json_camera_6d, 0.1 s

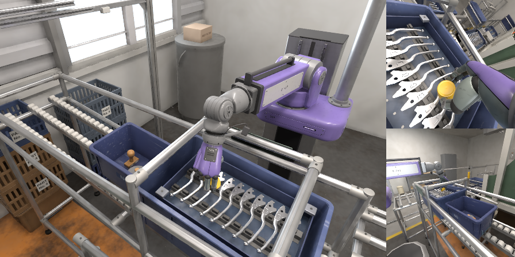R 60 162 791, 2 66 75, -25 73 -63, 42, tips 15 18 122, 23 76 123, 7 74 123, -8 28 66, -17 31 57. Camera 1603, 0 -82 -57
{"arm": {"position": [0.060, 0.162, 0.791], "rotation": [0.968, 0.179, -0.177, -0.251, 0.733, -0.632], "gripper": 0.042, "thumb": [0.015, 0.018, 0.122], "index": [0.023, 0.076, 0.123], "middle": [0.007, 0.074, 0.123], "ring": [-0.008, 0.028, 0.066], "little": [-0.017, 0.031, 0.057]}}

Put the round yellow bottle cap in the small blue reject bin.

{"arm": {"position": [0.061, 0.146, 0.780], "rotation": [0.968, 0.178, -0.178, -0.251, 0.734, -0.631], "gripper": 0.027, "thumb": [0.015, 0.030, 0.120], "index": [0.023, 0.073, 0.122], "middle": [0.006, 0.065, 0.121], "ring": [-0.008, 0.028, 0.064], "little": [-0.017, 0.031, 0.058]}}
